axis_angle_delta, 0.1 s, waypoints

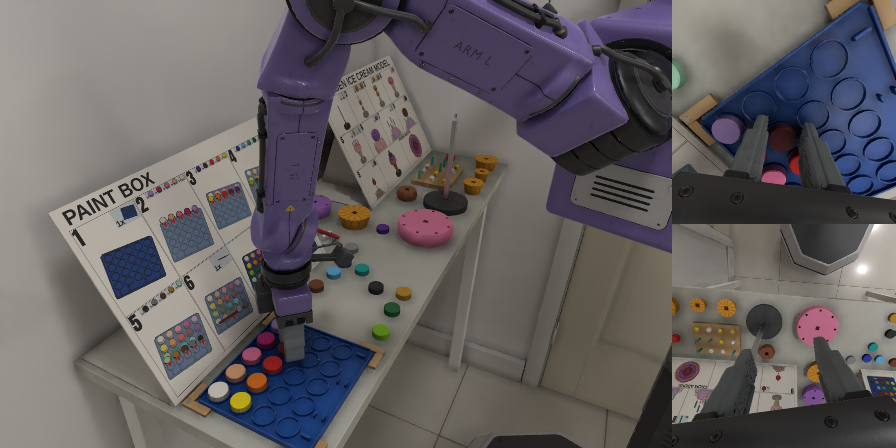R 384 -127 1089, 0 0 -100, -50 87 0, 60. L 366 418 802, 0 0 -100, -86 50 0, 34. Base. Camera -70 778 1335, 60 -63 -50, -73 -69 0

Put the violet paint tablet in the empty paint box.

right position: 0.0 0.0 -0.1; rotation: -0.35 0.30 -0.89 0.9
left position: 0.0 0.0 1.0
base: 0.1 0.0 0.0
